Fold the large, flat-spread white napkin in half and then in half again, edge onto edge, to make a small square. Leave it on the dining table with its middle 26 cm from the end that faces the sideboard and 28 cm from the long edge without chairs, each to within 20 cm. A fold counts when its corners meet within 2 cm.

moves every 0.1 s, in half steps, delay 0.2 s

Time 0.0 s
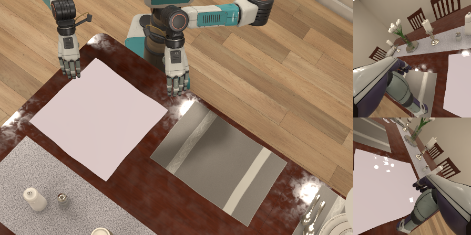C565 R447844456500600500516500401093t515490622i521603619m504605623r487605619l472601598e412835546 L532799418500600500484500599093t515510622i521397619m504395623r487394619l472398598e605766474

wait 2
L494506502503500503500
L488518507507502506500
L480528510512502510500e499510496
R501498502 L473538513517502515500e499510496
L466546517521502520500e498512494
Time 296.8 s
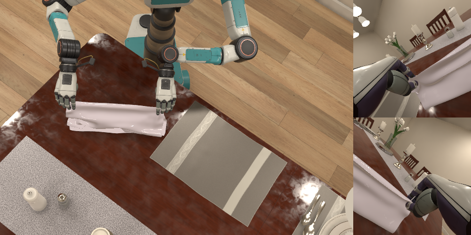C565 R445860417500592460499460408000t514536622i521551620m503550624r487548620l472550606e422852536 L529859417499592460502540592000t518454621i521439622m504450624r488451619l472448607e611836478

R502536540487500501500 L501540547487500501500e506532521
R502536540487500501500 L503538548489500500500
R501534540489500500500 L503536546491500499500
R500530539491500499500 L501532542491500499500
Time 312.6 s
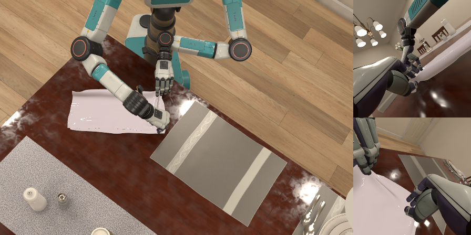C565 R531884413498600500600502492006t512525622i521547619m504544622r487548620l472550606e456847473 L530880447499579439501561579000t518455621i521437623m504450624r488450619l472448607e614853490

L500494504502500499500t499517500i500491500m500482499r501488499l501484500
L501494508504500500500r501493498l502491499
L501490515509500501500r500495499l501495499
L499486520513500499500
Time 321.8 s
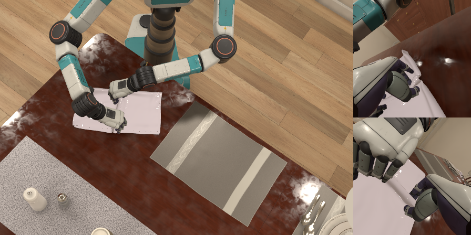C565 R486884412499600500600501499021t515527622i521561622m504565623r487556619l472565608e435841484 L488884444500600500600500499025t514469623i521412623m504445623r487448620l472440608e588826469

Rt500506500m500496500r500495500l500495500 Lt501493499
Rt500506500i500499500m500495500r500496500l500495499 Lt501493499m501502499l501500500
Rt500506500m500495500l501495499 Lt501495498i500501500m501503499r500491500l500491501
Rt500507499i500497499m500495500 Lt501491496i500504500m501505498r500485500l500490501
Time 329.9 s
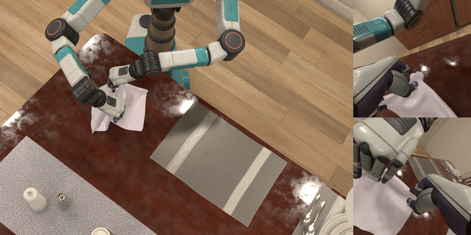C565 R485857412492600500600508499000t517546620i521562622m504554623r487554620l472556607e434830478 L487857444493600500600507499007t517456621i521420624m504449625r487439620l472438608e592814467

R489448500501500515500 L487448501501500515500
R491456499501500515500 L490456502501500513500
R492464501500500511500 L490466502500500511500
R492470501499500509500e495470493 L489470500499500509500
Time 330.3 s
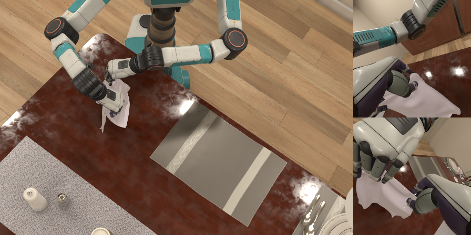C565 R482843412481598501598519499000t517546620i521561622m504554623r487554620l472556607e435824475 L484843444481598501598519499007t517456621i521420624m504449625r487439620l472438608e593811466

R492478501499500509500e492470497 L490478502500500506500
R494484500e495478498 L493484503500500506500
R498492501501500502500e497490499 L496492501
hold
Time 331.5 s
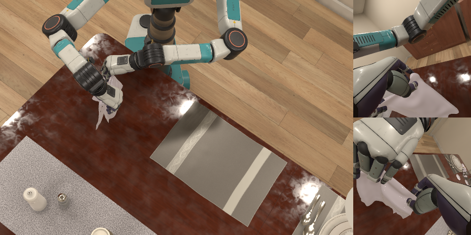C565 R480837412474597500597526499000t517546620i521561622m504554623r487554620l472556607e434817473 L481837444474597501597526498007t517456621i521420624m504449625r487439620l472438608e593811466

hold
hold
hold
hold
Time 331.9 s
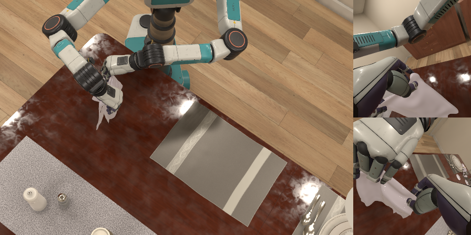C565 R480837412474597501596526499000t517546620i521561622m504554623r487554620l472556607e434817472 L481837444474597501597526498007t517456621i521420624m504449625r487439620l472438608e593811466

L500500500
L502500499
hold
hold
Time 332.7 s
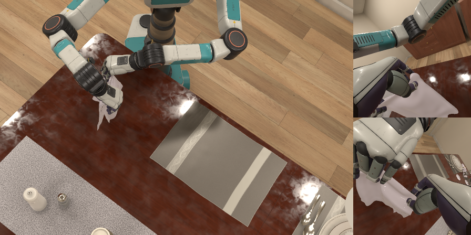C565 R480837411474597500597526499000t517546620i521562622m504554623r487554620l472556607e434817472 L481837444474597501597526498007t517456621i521420624m504449625r487439620l472438608e593811466

hold
hold
hold
hold
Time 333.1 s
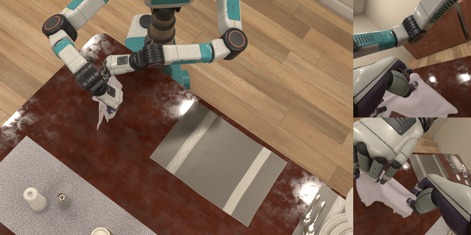C565 R480837412474597500597526499000t517546620i521562622m504554623r487554620l472556607e434817472 L481837444474597501597526498007t517456621i521420624m504449625r487439620l472438608e593811466

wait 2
R496500500 L496498501
R489500500 L490498502
R483498500499500498500 L484498502499500498500e484488498
R478496500 L480498503e483472496
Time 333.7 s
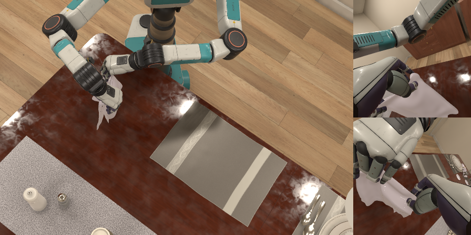C565 R479837412474597500596526499000t517546620i521562622m504554623r487554620l472556607e434817473 L481837444474597501597526498007t517456621i521420624m504449625r487439620l472438608e593811466

R474496499499500498500 L474498504501500497500e477466496
R470498501500500496500 L470498505500500496500e473466497
R468498500 L467498504e471464498
R467498498499500498500 L467498504499500498500
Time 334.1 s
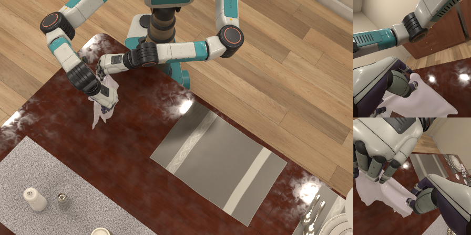C565 R474836412475597500597525499000t517546620i521562622m504554623r487554620l472556607e432816474 L476836444476597501597524498007t517456621i521420624m504448625r487439620l472438608e588806465

R473496497499500498500 L474496504499500498500
R478498498 L478498504
R480498499499500498500 L481498505499500498500
R485498499 L484500504
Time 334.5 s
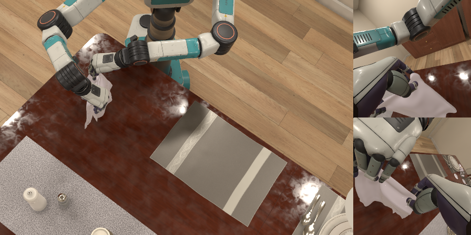C565 R468836411478597500597522499000t518546620i521562622m504554623r487554620l472556607e429816477 L469836445478598500598522498007t517456621i521420624m504448625r487439620l472438608e582801465

R491498499 L489500504
R496498500
L499498503
hold
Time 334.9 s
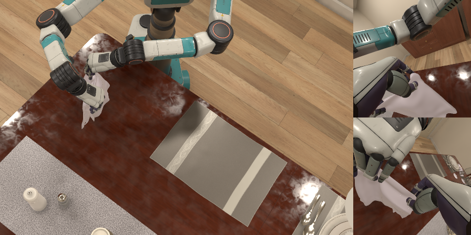C565 R465836411478598500598522499000t518547620i521562622m504554623r487554620l472556607e428815478 L466836445479598500598521498007t517456621i521420624m504448625r487439620l472438608e578801466

hold
hold
hold
hold
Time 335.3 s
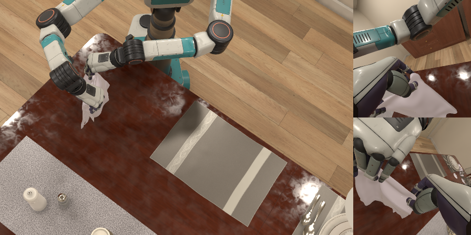C565 R465836411478598500598522499000t518547620i521562622m504554623r487554620l472556607e428815478 L466836445479598500598521498007t517456621i521420624m504448625r487439620l472438608e577801466

hold
hold
hold
R508508499 L508508503
R517516500 L517516504
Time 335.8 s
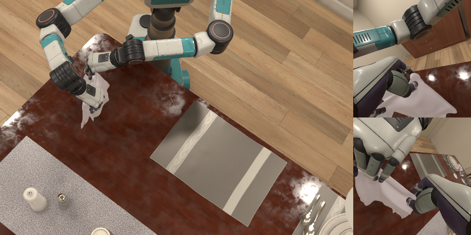C565 R465836411478598500598522499000t518547620i521562622m504554623r487554620l472556607e428815478 L466836445479598500598521498007t517456621i521420624m504448625r487439620l472438608e577801466

R527522498501500502500 L527524503501500502500
R535526497 L533528502501500504500
R544526498500500504500 L543526501501500504500
R551522500 L550522502501500504500e556516502
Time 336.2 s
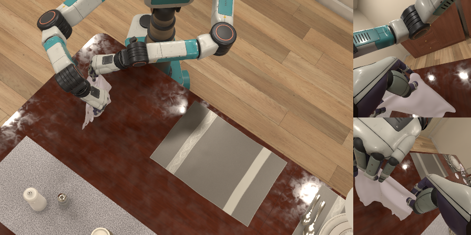C565 R469840411478597501597522499000t518547620i521562622m504554623r487554620l472556607e429817477 L470840445478598500597522498007t517456621i521420624m504448625r487439620l472438608e581803465

R555516498500502504500 L555516503500500506500e559514503
R555514498500502506500 L555514503500500506500
R558514499498500507500 L554516501500500506500
R556516500498500507500 L554518501500500506500
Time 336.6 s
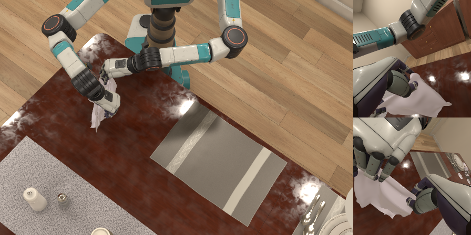C565 R479845411474597501597526498000t518547620i521562622m504554623r487554620l472556607e433820475 L481845445474597500597526498007t517456621i521420624m504448625r487439620l472438608e593807466

R553520499499500509500 L554522501501500508500
R553522499499500509500 L552522501501500508500
R553524499499500509500 L549526500501500508500
R549526500499500509500 L548528501502500510500e550534524
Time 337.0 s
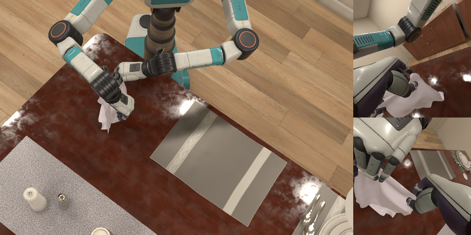C565 R491849411468595501595532499000t518547620i521562622m504554623r487554620l472556607e439822470 L493849444468595500595532498007t517456621i521420624m504448625r487439620l472438608e605814469

R547530499500500511500 L548532501502500510500
R547534499500500511500 L547534499500500511500
R545536500500500511500 L544536498500500511500
R541538501501500513500 L540538499501500513500
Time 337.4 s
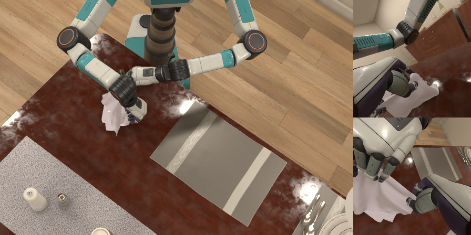C565 R501855411461592501592539499000t518547620i521562622m504553623r487554620l472556607e446825466 L503855444461592501592539498007t517456621i521420624m504448625r487439620l472438608e616822474

R537540501499500513500 L537542501501500515500
R532544500499500513500 L534546500501500515500
R529546502501500513500 L530548499501500513500
R526548501501500513500 L525548499501500513500
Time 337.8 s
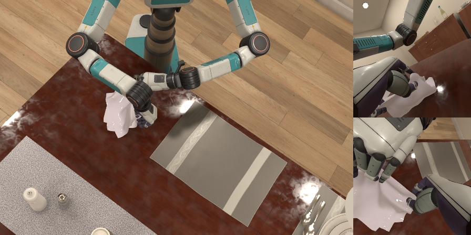C565 R510864411452588501588548498000t518547620i521562622m504553623r487554620l472556607e455828463 L511864444452587501587548498007t517456621i521420624m504448625r487439620l472438608e624834482

R523546500500500511500 L522544500500500511500e505538530
R520540501498500507500 L519540499500500506500
R513530501500500504500 L515532501501500504500
R509520501 L509524501501500504500
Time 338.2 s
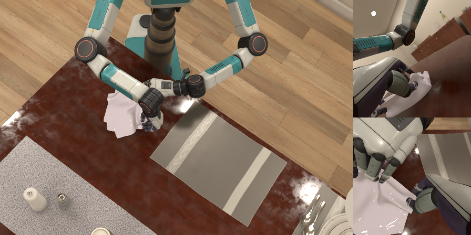C565 R515875411444583501583556499000t518547620i521562622m504553623r487554620l472556607e462831461 L517874444444583501583556498007t517456620i521420624m504448625r487439620l472438608e626845490

R507510502 L506510500
R503502501498500501500
hold
hold
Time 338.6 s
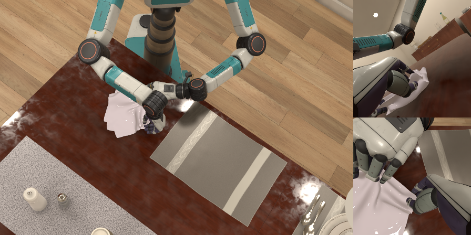C565 R517879411443582501582557499000t518547620i521562622m504553623r487554620l472556607e465833461 L519878443442582501582558499007t517456620i521420624m504448625r487439620l472438608e626849493

hold
R503500501 L503502501
R508502499 L507502502
R515504499 L513504501
R517504500e512494493 L518504502
R520504501 L520504501
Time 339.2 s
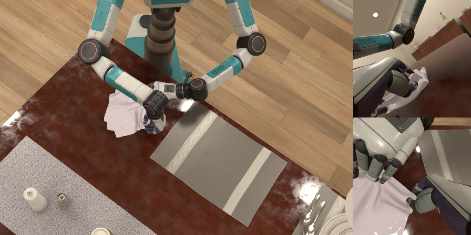C565 R518879411442582501582558498000t518547620i521562622m504553623r487554620l472556607e465833461 L519879444442582501582558499007t517456620i521420624m504448625r487439620l472438608e626849493

R521502498 L522502500
R521502498 L522502500
R519500499 L520500501
R513498501 L514500503
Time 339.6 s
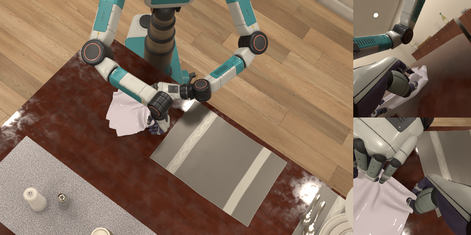C565 R522880411442582501582558498000t518547620i521562622m504553623r487554620l472556607e469833459 L524880444442582501582558499007t517456620i521420624m504448625r487439620l472438608e628849495

R509498501 L510500503
R506500500 L504500500
hold
hold
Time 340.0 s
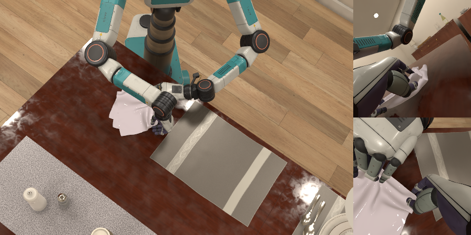C565 R525880411442582501582558498000t518547620i521562622m504553623r487554620l472556607e471833459 L527880444442582501582558499007t517456620i521420624m504448625r487439620l472438608e630849497

hold
R500498500t498502499i499498500m500500499r500502500l500502501
R500496500t497490502i500505501m500510501r500509501l499510501
Rt497476502i500512500m500518500r500518501l499516501
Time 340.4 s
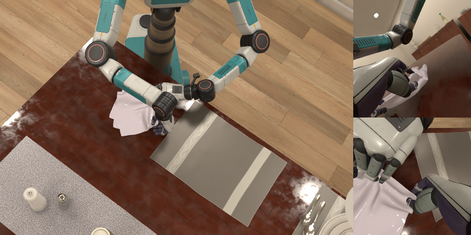C565 R526880411442582501582558498000t518547620i521562622m504553623r487554620l472556607e472833459 L527880444442582501582558499007t517456620i521420624m504448625r487439620l472438608e630849497

Rt498473502i500514500m500521500r500521500l501519499
Rr500514499
Rr500507499l501507499
hold
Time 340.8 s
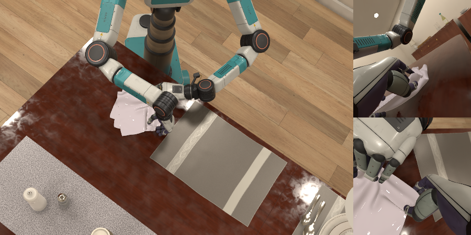C565 R526880411442582501582558498036t515523622i521575623m504573623r487574620l472575608e472833459 L527880444442582501582558499006t517455620i521420624m504449625r487439620l472438608e630849497

hold
Rl500501500
hold
L501498502
R498498501
R504494500
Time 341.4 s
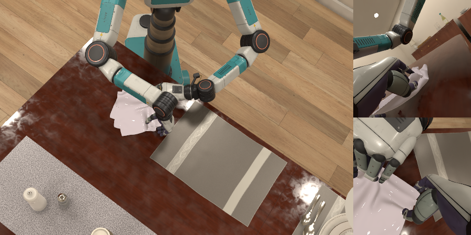C565 R526880411442582501582558498045t515518622i521577623m504577623r487578620l472580607e472833459 L527880444442582501582558499006t517455620i521420624m504449625r487439620l472438608e630849497

R515492501 L500500500
R522488500500498496500
R523482500500500489500
R519474499499500481500
R513468501500500477500
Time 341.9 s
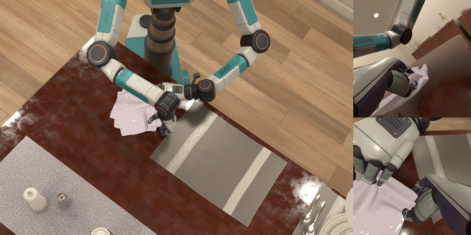C565 R529878411444583501583556499045t515518622i521577623m504577623r487578620l472580607e473832458 L527880444442582501582558499006t517455620i521420624m504449625r487439620l472438608e630849497

R503464501500500472500
R492464501499500470500
R490472502500500477500
R494486500500500489500
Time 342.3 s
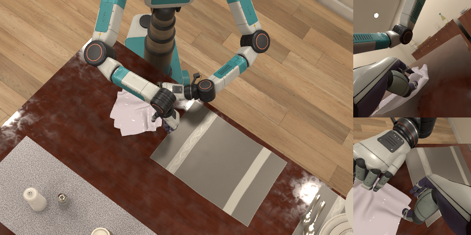C565 R532872410459591500591541499045t515518622i521577623m504577623r487578620l472580607e470832459 L527880444442582501582558499006t517455620i521420624m504449625r487439620l472438608e630849497

R498496501501500497500
hold
hold
hold
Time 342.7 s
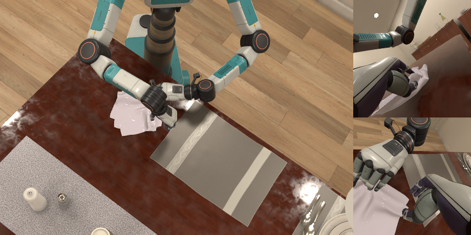C565 R531868410469595500595531499045t515518622i521577623m504577623r487578620l472580607e465833461 L527880444442582501582558499006t517455620i521420624m504449625r487439620l472438608e630849497

R494494502500502494500t500499500i500502500m500502500r500501500l500501500
R482486505498504488500t500495500i500505500m500505500r500505500l500505499
R462480508497506482500t500492500i500508500m500508500r500508500l500507498
R449478511497506475500t500489500i500510500m500510500r500510500l500508497
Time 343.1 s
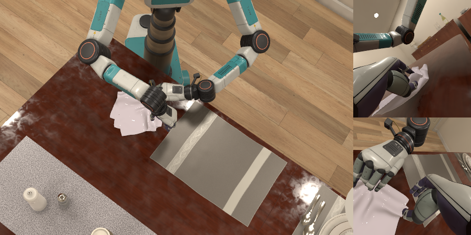C565 R531868410471596501596529498045t515518622i521578623m504578623r487578620l472580607e464833461 L528880443442582502582558499006t517455620i521420624m504449625r487439620l472438608e630849497

R433484515498506473500i500508500m500508500r500508500l500507498
R422486519498506473500 L500498500
R415492524497508471500
R412502527497508471500
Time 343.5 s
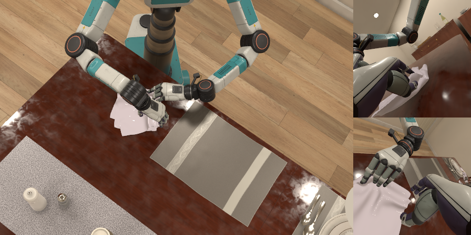C565 R520864413487599500599512493067t515507622i521589623m504588623r487589620l472589604e450836469 L527880444442582501582558499006t517455620i521420624m504449625r487439620l472438608e630849497

R416510526497508471500
R425514522497508471500
R441518519498506473500
R458520514498506477500e467502549
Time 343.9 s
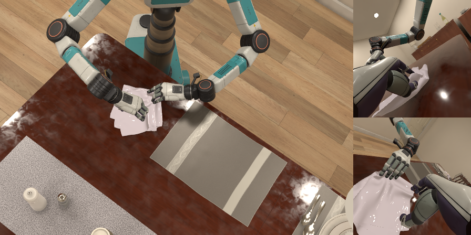C565 R502864418510599497599490487070t515505622i521590623m504590623r487591620l472591604e431838486 L527880444442582501582558499005t517455620i521420624m504449625r487439620l472438608e630849497

R477520507500506483500e481504533
R488514502499504487500
R496508501
hold
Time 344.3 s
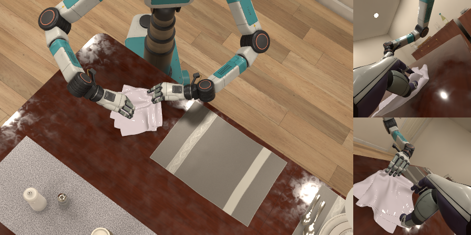C565 R493868421527596495594472483070t515505622i521590623m504590623r487591620l472591604e424838497 L527880444442582502582558499005t517455620i521420624m504449625r487439620l472438608e630849497

hold
hold
R500510500500500494500 L500500500
R497522499498500488500
